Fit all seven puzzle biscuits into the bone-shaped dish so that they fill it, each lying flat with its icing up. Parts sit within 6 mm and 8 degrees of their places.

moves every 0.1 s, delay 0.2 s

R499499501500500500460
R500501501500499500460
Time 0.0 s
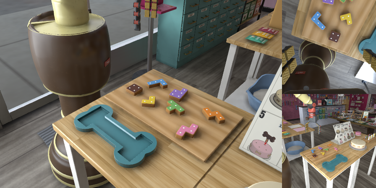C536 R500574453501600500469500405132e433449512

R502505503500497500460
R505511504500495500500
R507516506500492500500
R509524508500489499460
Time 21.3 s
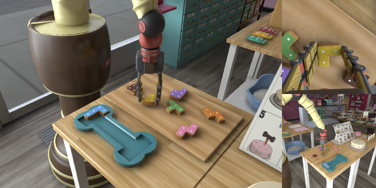C536 R505632426500600499401500511050e461479476

R477478492500509500500
R472485490500510500500
R471492488500510501500
R470495487500510501500
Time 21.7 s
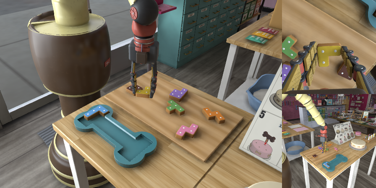C536 R497623423501600499402501522050e453473477

R470497486500509501500
R470497486500509500500
R469498487499510500500
R469499487499510501500
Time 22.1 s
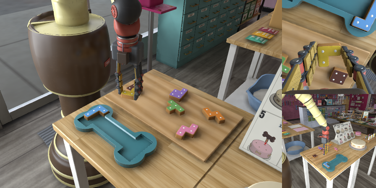C536 R484621416500600500407500536050e446472474

R469499487500510501500
R469499487500510501500
R469500487499510500500
R470501487499510500500
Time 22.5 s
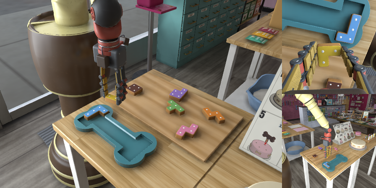C536 R470622410500600500413500550050e440472471

R471503486500510501500
R473505486500509501500
R475509488499507501500
R479513492499505500500
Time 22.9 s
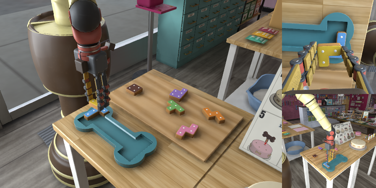C536 R457623403500600500422500563050e434474467

R487515497499503500500
R494513500
R498510502
R500505502500500500500
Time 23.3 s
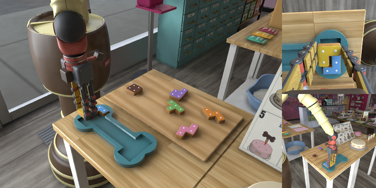C536 R450630399500600499426500568050e432478462

R500501502
hold
hold
hold
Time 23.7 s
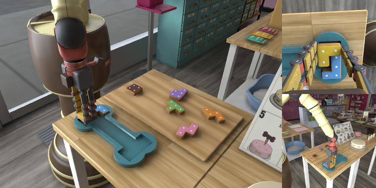C536 R450632400500600499426500568050e432479461

hold
R499499502
R498499502
R498499502
R499499502
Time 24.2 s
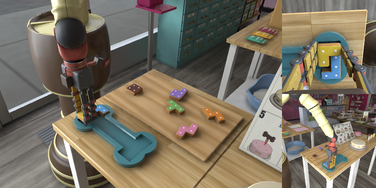C536 R450633400500600499426500568050e432479461

hold
R499500502
R499501502
R499501502
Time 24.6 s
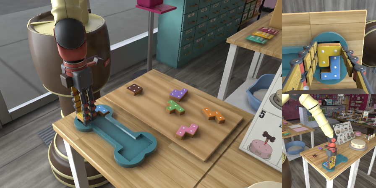C536 R449633400500600499426500568050e432479461

R500501501
R500501501
hold
R499500501
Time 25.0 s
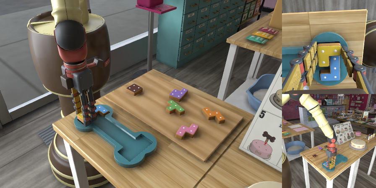C536 R449634400500600499426500568050e432480460

R499501501
R499501501
R500500501
R499500502
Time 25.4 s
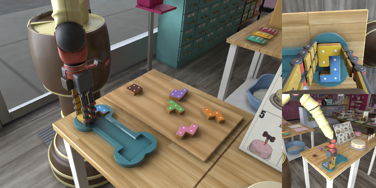C536 R449635400500600499426500568050e432481460

R499501502
hold
R499500502
hold
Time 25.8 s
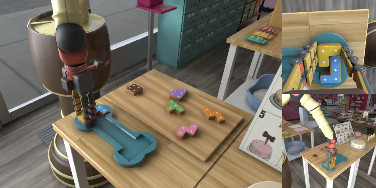C536 R449636400500600499426500568050e432481460

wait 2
R499499502500500500515
R499500501500500500509
R499500501
hold
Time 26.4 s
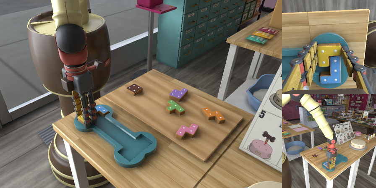C536 R449637400500600499426501568050e433481459

hold
hold
hold
hold
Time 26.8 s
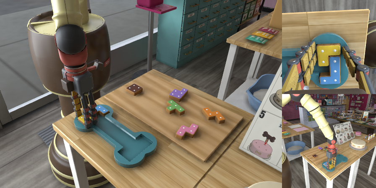C536 R449637400500600499426500568059e433482459

R500498501
R500498501500500500513
R500495501
R500490501
R501483501
R503479502
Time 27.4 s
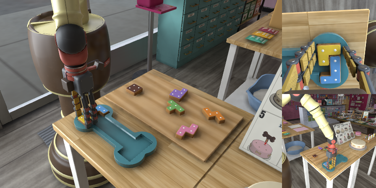C536 R450635400500600499426500568059e432481460

R510476501
R518475498500499500500
R526478497500498500500
R532483497500498500500
